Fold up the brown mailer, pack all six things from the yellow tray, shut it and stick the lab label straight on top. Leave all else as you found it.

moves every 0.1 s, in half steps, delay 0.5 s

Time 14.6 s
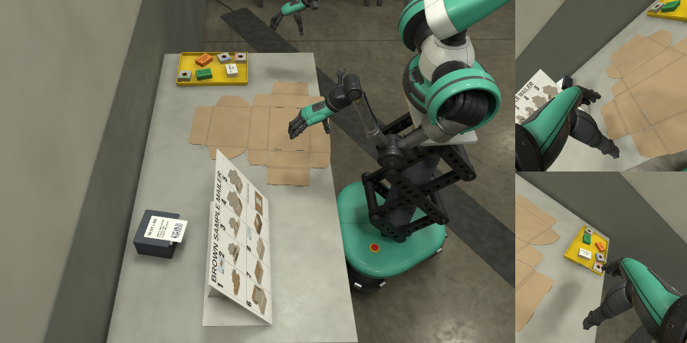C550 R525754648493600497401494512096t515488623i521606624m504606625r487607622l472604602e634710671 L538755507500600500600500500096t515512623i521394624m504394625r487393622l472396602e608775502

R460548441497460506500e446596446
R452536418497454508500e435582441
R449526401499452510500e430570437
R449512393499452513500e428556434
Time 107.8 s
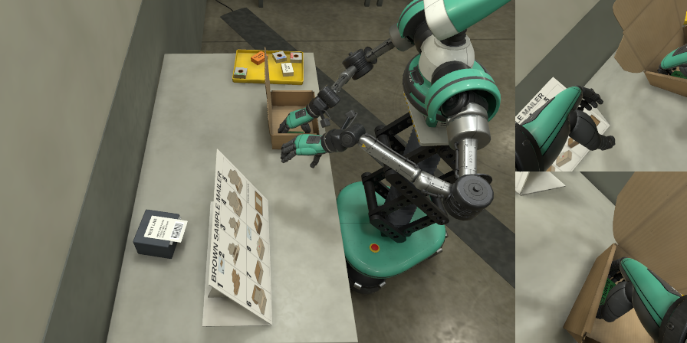C550 R529795534500600499400500500061t515508624i521584626m504584626r487584622l473582609e593765608 L529756477482598507592519465069t514495624i521411625m504411625r488410622l472409608e628723417

R499442501t500494500i500507500m500506500r500506500
R500408503t500498500i500502500l500505498
R503390511t500501500i500498500e458452506
R502394541i500497500e462448536
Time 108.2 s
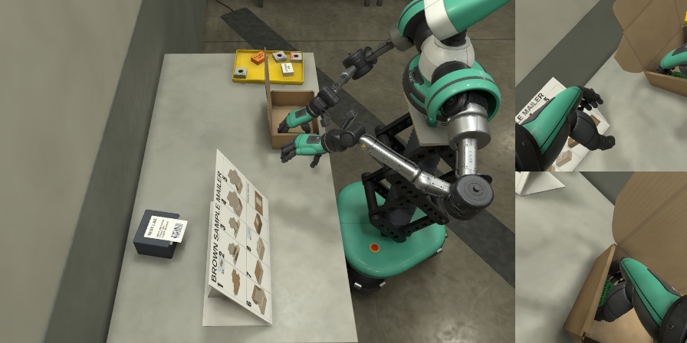C550 R529794534500600499400500500068t515505624i521589626m504587626r487588622l472587610e593765608 L529756477482598507592519465069t514495624i521411625m504411625r488410622l472409608e628723417

R498416579t500503500i500500499m500498500r500499499l500494502e483460562
R496454612501496499500t500505500i500496499m500495499r500496499
R496484632t500505500m500495500r500496500
R499504640501496499500t500505500i500495500m500495500r500494500
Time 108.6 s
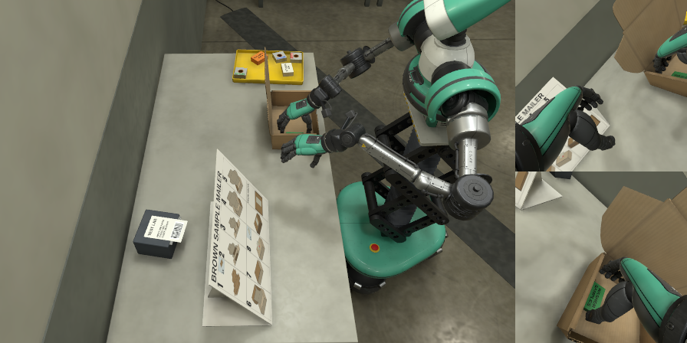C550 R529778534500600499400500500079t515500624i521594626m504593626r487594622l472593608e588760608 L529756477482598507592519465069t514495624i521411625m504411625r488410622l472409608e628723417

R501506639500496500500t500501500i500499500m501500500
R501508636500496500500t500511500i500493501m500497500
R498510636500496500500t500502500i500497500m500498500
R496510634501496499500t500508500i500495500m500497500e574464593
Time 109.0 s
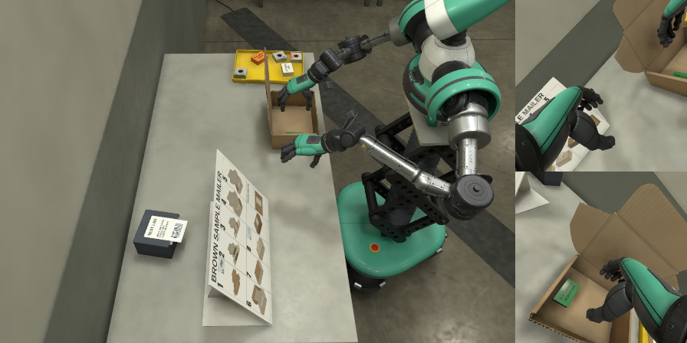C550 R528767557500600499400500498069t515505624i521589625m504588625r487590622l472587609e589756623 L529756477482598507592519465069t514495624i521411625m504411625r488410622l472409608e628723417

R496508632501496499500t500497500i500501500m500499500
R496506632500496500500i500501500
R496504634500496500500
R498506636500496500500
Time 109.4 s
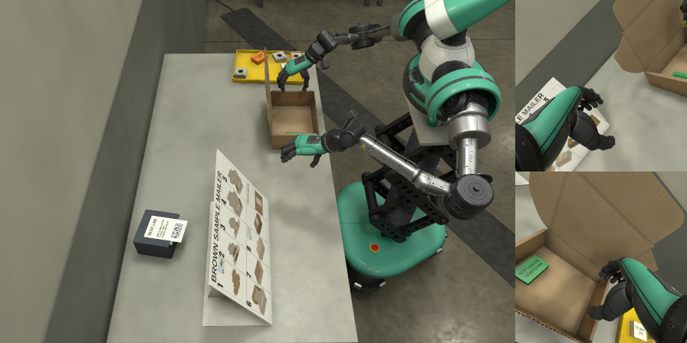C550 R528769581500600499400499496058t515511624i521584626m504586625r487586621l472587610e603754644 L529756477482598507592519465069t514495624i521411625m504411625r488410622l472409608e628723417

R498510633500496500500
R498528622500496500500
R498546605500496500500
R500560568
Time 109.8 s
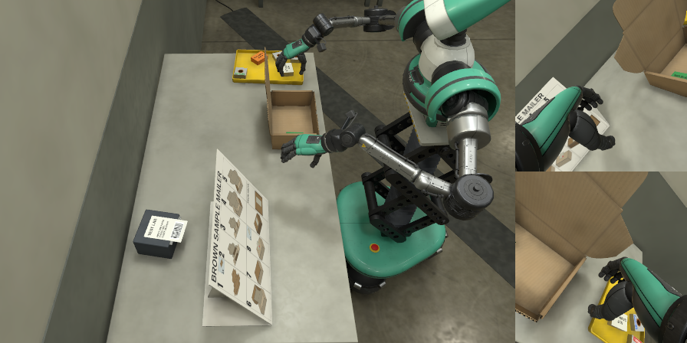C550 R528770608500600499400500493060t515509625i521585625m504585625r487586621l472587610e618744660 L529756477482598507592519465069t514495624i521411625m504411625r488410622l472409608e628723417

R500560534500498500500
R500540508
hold
hold
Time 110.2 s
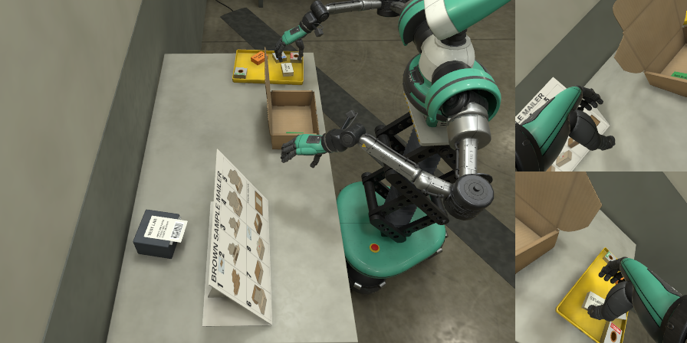C550 R527775632500600499401500489061t515509624i521585625m504585625r487586621l472587610e630732668 L529756477482598507592519465069t514495624i521411625m504411625r488410622l472409608e628723417

hold
hold
R501526501
R501550501t500503500i500497500m500497500r500497500l500498500
